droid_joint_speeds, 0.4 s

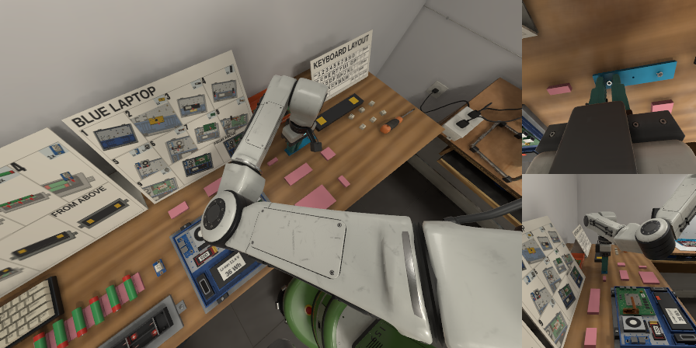R joints -47 50 95 106 -50 -97 -59, 691 -120 23, 0 0 -100, 0 -100 0, 13. Torso joints 492. Base. Head -35 68. Camera 489 162 568, 31 -22 -93, -57 -82 0

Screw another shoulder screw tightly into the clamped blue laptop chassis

[0.00, 0.00, 0.00, 0.00, 0.00, 0.00, 0.00, 1.00, 0.000, 0.000, 0.000, 0.000, 0.00, 0.00]
